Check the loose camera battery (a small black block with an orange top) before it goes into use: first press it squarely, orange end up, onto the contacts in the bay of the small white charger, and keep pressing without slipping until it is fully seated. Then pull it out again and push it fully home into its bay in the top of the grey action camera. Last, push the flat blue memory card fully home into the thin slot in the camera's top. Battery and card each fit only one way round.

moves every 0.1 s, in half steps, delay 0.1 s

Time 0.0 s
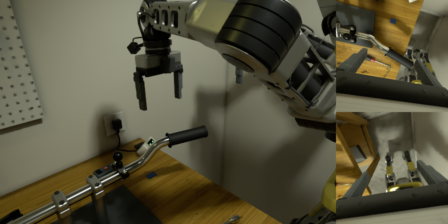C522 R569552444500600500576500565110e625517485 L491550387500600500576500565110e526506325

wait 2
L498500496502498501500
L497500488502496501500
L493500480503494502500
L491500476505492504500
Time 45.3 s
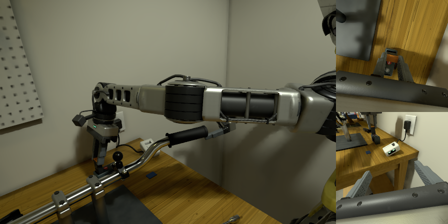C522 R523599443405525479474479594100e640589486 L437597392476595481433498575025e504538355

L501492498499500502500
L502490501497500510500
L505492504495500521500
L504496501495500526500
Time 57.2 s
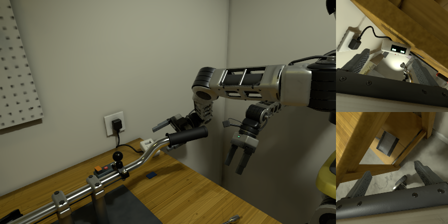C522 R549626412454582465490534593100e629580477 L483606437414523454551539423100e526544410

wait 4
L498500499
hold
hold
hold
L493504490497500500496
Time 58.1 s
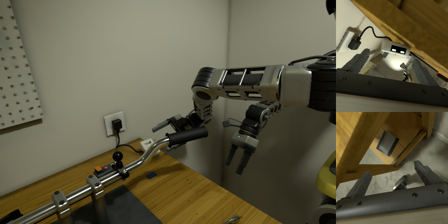C522 R549626412454582465490534593100e629580477 L483606437414523454551539423100e526544410

L484510481496500499500
L480514480497502498500
L479514485497502498496e484516481
L481512486
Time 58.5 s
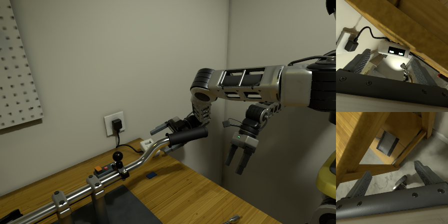C522 R549626412454582465490534593100e629581477 L480608434414522455551536422092e523546407

L482508487
L484506491
L484506491e493508490
L490504493e493508490
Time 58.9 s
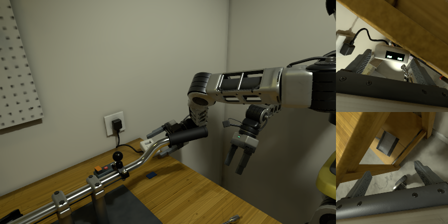C522 R549626412454582465490534593100e629581477 L476610431414522454551536421092e522548404

hold
hold
hold
L500500500500500500480
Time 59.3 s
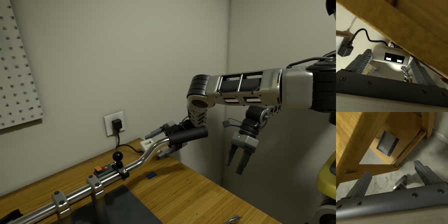C522 R549626412454582465490534593100e629581477 L476610431414522454551536422092e521548403

hold
hold
L500500500
hold
L500500500500500500496
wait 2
L499490502
L499478502503500500500
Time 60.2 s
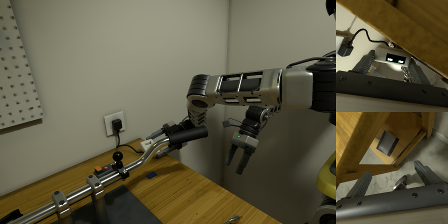C522 R549626412454582465490534593100e629581477 L476610431414522454551536421076e521548403

L500466500518496503500
L501464498532492507500
L500466500547490510500
L499472502558488513500
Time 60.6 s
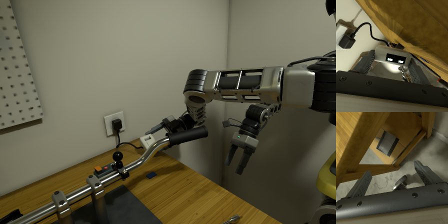C522 R549626412454582465490534593100e629581477 L476603431415528456552550431076e517541399

L497482500563488512500
L497490500564490510500e475480459
L497498500564490508500
L498500503566488504500
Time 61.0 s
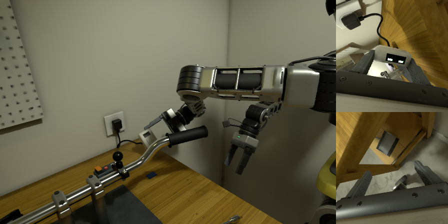C522 R549626412454582465490534593100e629581477 L475600431415540465551579466076e511537390

L496500502566488502500
L496500502564486500500
L498500503563484499500
L498500503564482498500e486502452
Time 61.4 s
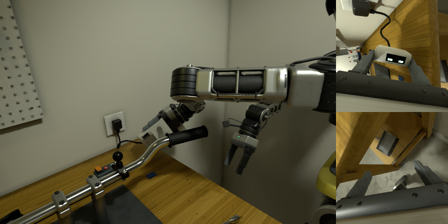C522 R549626412454582465490534593100e629581477 L474600432418553479552585512076e507538379

L496500505564480495500
L495500504563480492500
L496500502562478491500
L496498502560476492500
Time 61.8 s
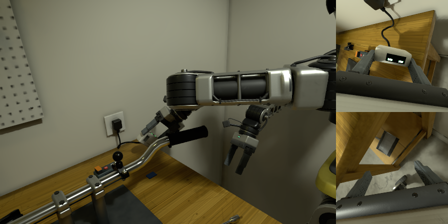C522 R549626412454582465490534593100e629580477 L474600432423563495550566556076e504539368

L496500505560472492500e496508462
L496504505560472492500
L496506505559470494500
L498508503556470492500
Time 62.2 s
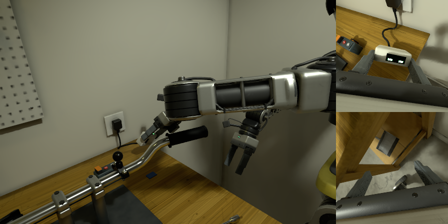C522 R549626412454582465490534593100e629581477 L473601433426567510538530587076e504542360

L499508502546474492500
L498508499532480494500
L498506499517488498500
L500502500
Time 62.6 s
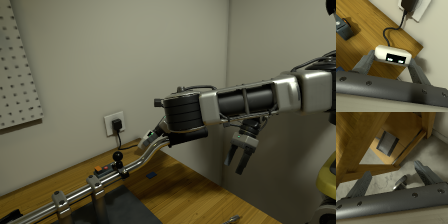C522 R549626412454582465490534593100e629581477 L473603434427566517523500597076e504545356

hold
hold
Le498486506
Le496468512
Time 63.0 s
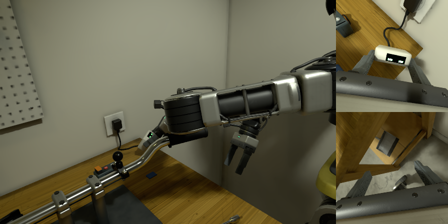C522 R549626412454582465490534593100e629581477 L473603434427566517522499598076e504544357

Le496460515
Le498460513
Le499460519
Re500498500 Le502458521
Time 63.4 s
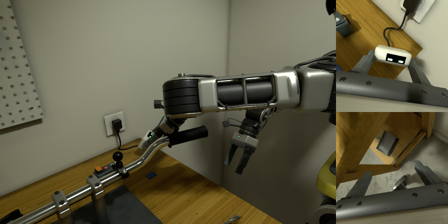C522 R549626412454582465490534593100e629580477 L473603434427566517522499597076e504535360

L500500500e502456524
Re501506498 Le505456526
Le507454528
L501498498500498500500e508462523
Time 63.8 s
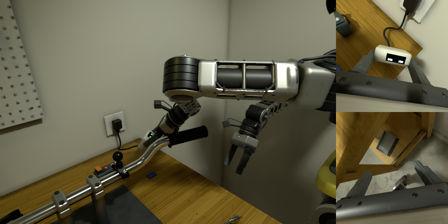C522 R549626412454582465490534593100e630581477 L473603434427566517522499598076e505526366

L500496500e505476514
Le502490507
hold
hold
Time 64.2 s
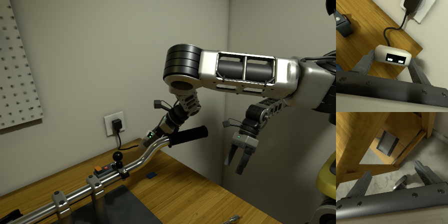C522 R549626412454582465490534593100e629581477 L473603434427566517522499598076e505523368

L500510500502506501500
L500520500502510501500e495522486
L498526499500512503500e494526481
L498522499500512503500e495524484
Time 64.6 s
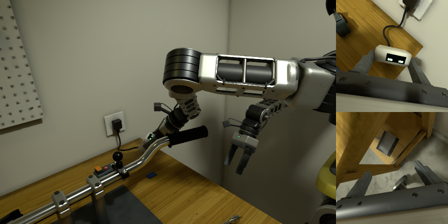C522 R549626412454582465490534593100e629581477 L472606434428565522528499596076e505526365

L498518499e497518488
L498512499500502500500e497520490
L500508500e499510494
L497502500500500500514
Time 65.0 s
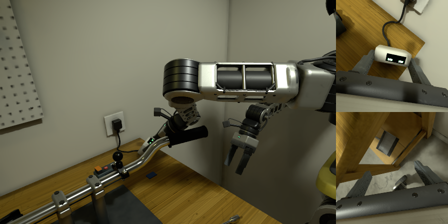C522 R548626412454582465490534593100e629581477 L472609434428565524531499595076e504530364

L500500500500500500512
hold
hold
hold
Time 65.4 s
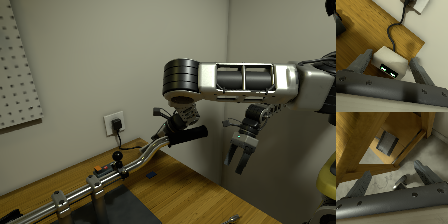C522 R549626412454582465490534593100e629582477 L472609434428565524531499595088e504530364

hold
L500502500500500500485
hold
hold
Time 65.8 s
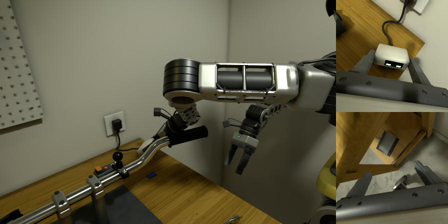C522 R549626412454582465490534593100e629582477 L472609434428565524531499595075e504530364

hold
L500502500501500498496
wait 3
L498498499497502488500e498502489
L498494499492502477500e498500476
L496494499490502473500e499500474
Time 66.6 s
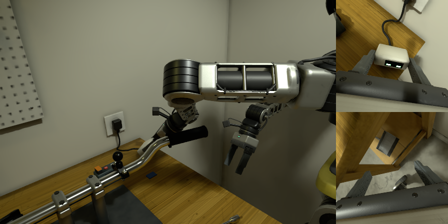C522 R548626412454582465490534593100e630580477 L472609434434572523532499595075e504530361

L496496502489504474500
L496498502489504474500
L497500500492504477500
L498500499496502485500
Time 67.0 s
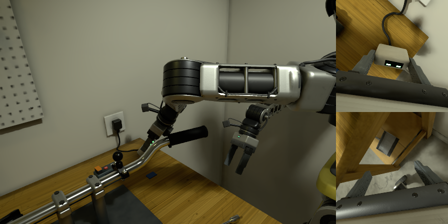C522 R549626412454582465490534593100e629582477 L471608434450584519535500594075e504529360

hold
L500502500
hold
L500502500500500500514
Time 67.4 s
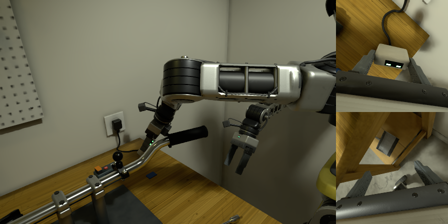C522 R549626412454582465490534593100e629582477 L471608434451586518535500594075e504529360

hold
L500500500500500500492
hold
hold
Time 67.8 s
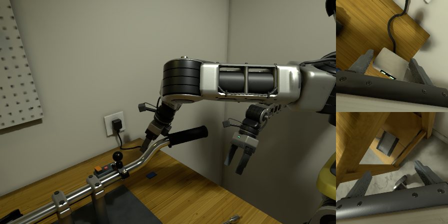C522 R549626412454582465490534593100e629582477 L471608434451586518535500594081e504529360

hold
hold
hold
hold
hold
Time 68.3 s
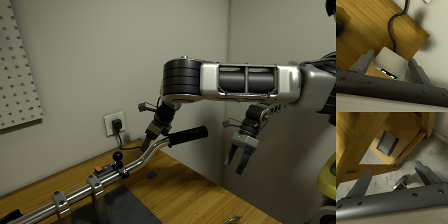C522 R549626412454582465490534593100e629582477 L471608434451586518535500594081e504529360

L503492500500500500507
L510480497
L519460494
L523448489497502500500
L512456487489510502500
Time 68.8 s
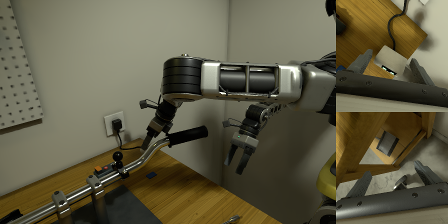C522 R549626412454582465490534593100e629582477 L474602433451585518535500594088e504526356

L502474484479520505496
R500500500 L497488480464532508500e500492503
L498494476453542510496e499500512
L499498474448546509500
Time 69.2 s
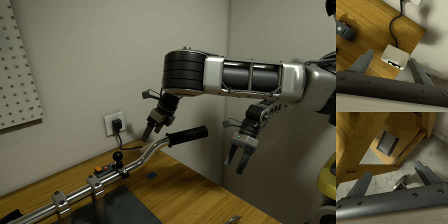C522 R549626412454582465490534593100e629581477 L475597429450586510551520584080e504524356

L501500471448546506489
L501500471446548505500e501498516
L501502468446548502489e498512509
L503504470446546500500e499510512
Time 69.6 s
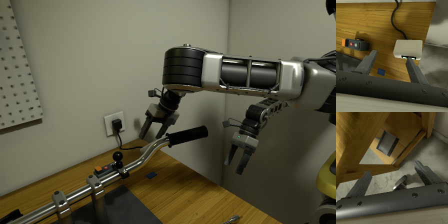C522 R549626412454582465490534593100e630581477 L475597423447585495573549547058e504524359

L501504468445544497490
L503506470445544494500e500504513
L503508470446544492489e499512514
L505510469446544490500
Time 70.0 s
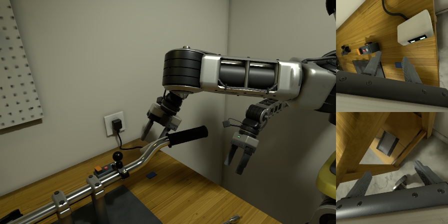C522 R549626412454582465490534593100e629581477 L475598416445581479583556498037e504525362

L505510469444544488500e499512514
L505514469444542486500
L505518469445540484500
L507524468444540481500
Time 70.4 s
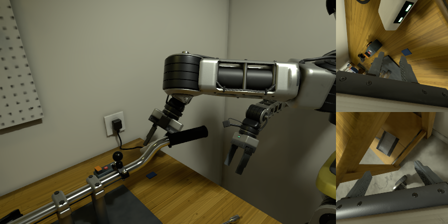C522 R549626412454582465490534593100e630581477 L476601410444575464580537452037e504527366

L508530466444538481500
L507536470455530484500
L508538479470520487500e500530513
L507524490483510492500e499528504
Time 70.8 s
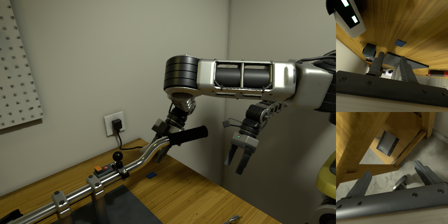C522 R549626412454582465490534593100e629581477 L478607403443567453567505426037e505531370

L502508497
L500500500
hold
hold
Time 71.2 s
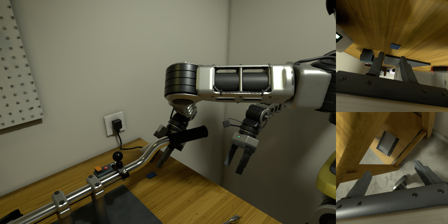C522 R549626412454582465490534593100e630581477 L479610402443566451565500424037e505533370

hold
L496516492
L492532487
L489536484
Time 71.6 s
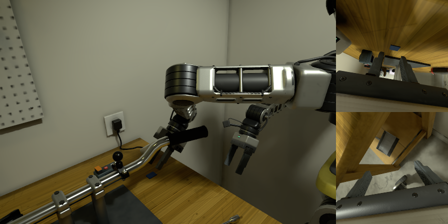C522 R549626412454582465490534593100e630581477 L478613401443566451565500424037e505535369

L491528488
L495516494
hold
hold
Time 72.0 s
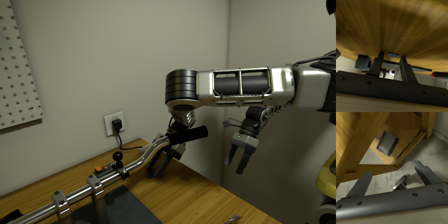C522 R549626412454582465490534593100e630581477 L477616399443566451565500424037e505536369

L500504497500500500479
hold
hold
hold
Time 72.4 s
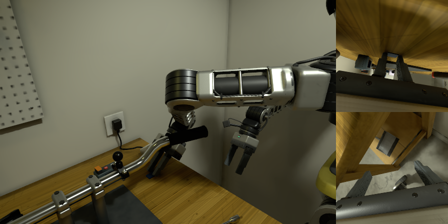C522 R549626412454582465490534593100e630581477 L477616399442565451565500424023e505536369

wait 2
L498492499501500498490
L500480500
L500470500
L500470500
L500480500
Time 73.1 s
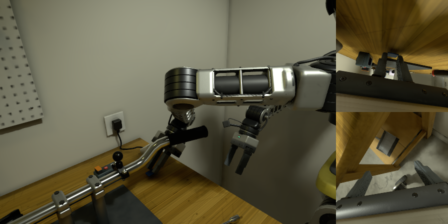C522 R549626412454582465490534593100e630581477 L477612399443566451565500424023e504534367

hold
L500500500499500502500
hold
L497496500
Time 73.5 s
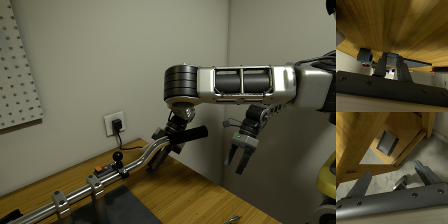C522 R549626412454582465490534593100e630581477 L477610399442566451565500424023e504533367

L493476502503498502500
L486456505509492504500
L480450503522476514500
L479456502535460523500
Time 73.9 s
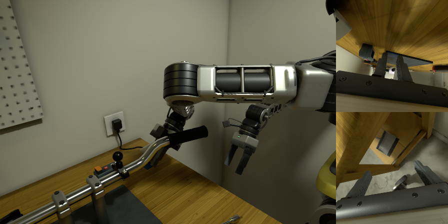C522 R549626412454582465490534593100e630581477 L475604400443566452568506427023e504530364

L479468502540452530500
L478476503540450530500
L476482505540450530500
L478484506541450528500
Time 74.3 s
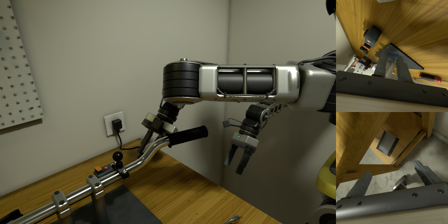C522 R549626412454582465490534593100e630581477 L470597400446569452584539461023e504530361

L479488505540450530500
L480490503539448529500
L479492502539448529500
L478494503539448529500e500502500
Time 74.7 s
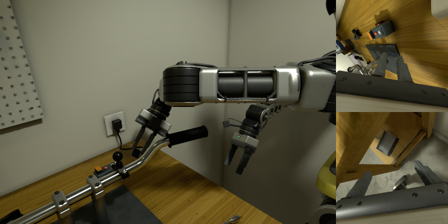C522 R549626412454582465490534593100e630581477 L466595401449572452578562509023e504532360

L478496503539448529500
L479496505539448529500
L480498503539446529500
L480498503536446529500
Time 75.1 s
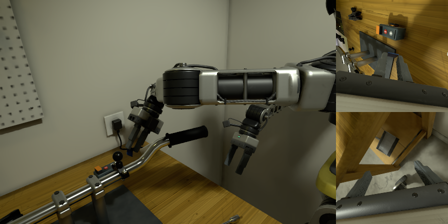C522 R549626412454582465490534593100e630581477 L461594402452574454552567554023e504533360

L480500503534446528500
L480502503534444528500e500506507
L479504502534444528500e500502507
L480504503534444528500
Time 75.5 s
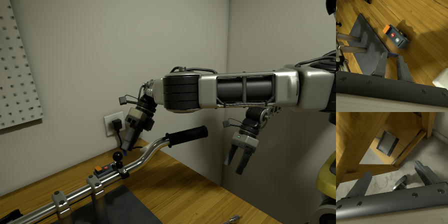C522 R549626412454582465490534593100e630581477 L457594402455577454509555583023e504535362

L480504503534444528500
L479506505534444528500
L479510505533444527500
L480512503531444525500
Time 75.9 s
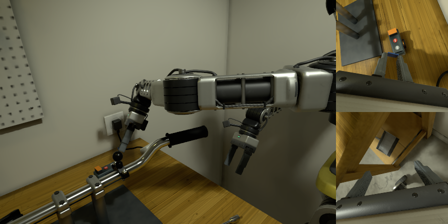C522 R549626412454582465490534593100e630581477 L452595403459579455464530588023e504537364

L485516504526452522500
L489516502520464517500
L494510501510480510500
hold
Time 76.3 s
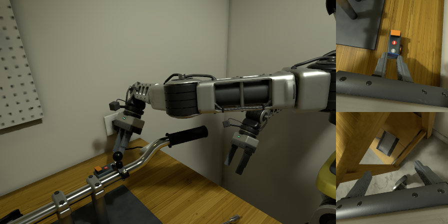C522 R549626412454582465490534593100e630581477 L449598403461581456434509575023e504540365

hold
hold
L497508498501498498500
L497516498
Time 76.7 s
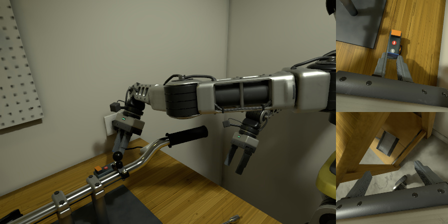C522 R549626412454582465490534593100e630581477 L449599404461581456433508574023e504540366

L497516500503498500500
L500510503e499496504
L500504500500500500500
L497502498
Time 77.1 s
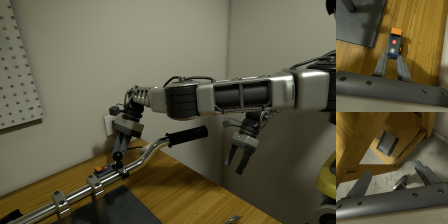C522 R549626412454582465490534593100e630581477 L449601404462582457432507573023e504540366

L495502496
L495502496
L496502499
L498502503
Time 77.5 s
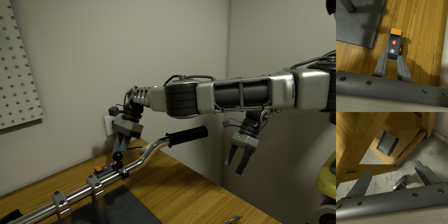C522 R549626412454582465490534593100e630581477 L448602403462582457432508573023e504540367

L498502503499500502500
L498502503499500504500
L499504502501500508500
L503506500500500513500
